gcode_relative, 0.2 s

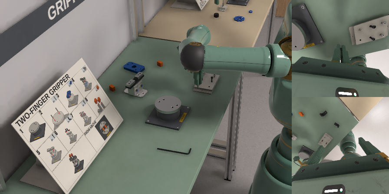R 408 -232 1170, -1 1 -100, -57 -82 -1, 110. L 432 93 938, 0 -1 -100, -49 -87 1, 5. Base. Camera -18 1509 1923, 36 -73 -58, -91 -40 -6

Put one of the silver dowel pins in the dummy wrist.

T2 G91 G1 X14.9 Y49.8 Z8.0 A0.0 B0.0 C0.0 S0.4
